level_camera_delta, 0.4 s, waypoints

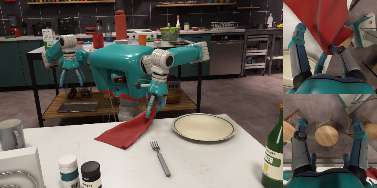R -375 324 1242, 0 100 0, 78 0 -62, 126, tips 0 -73 123, 72 0 123, 0 72 123, -72 0 123. L 42 367 924, -16 99 6, -91 -17 38, 0, tips 0 4 124, 76 0 121, 0 -8 123, -75 0 122. Camera 426, -1 31 95, 100 3 0

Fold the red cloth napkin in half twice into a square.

R500500500 L508488507499517497501t500467469i500500500m500541456r500500500
